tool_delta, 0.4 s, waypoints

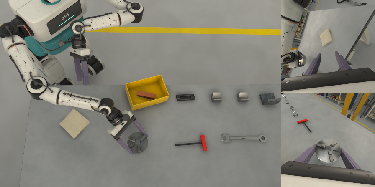R 92 1237 257, 59 65 -48, -63 0 -78, 98. L -191 1191 560, 7 68 -73, -57 63 53, 60. Camera 1306, 8 92 38, 100 -8 0

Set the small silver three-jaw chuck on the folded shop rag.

R412552387510501492490 L501501499500500500500
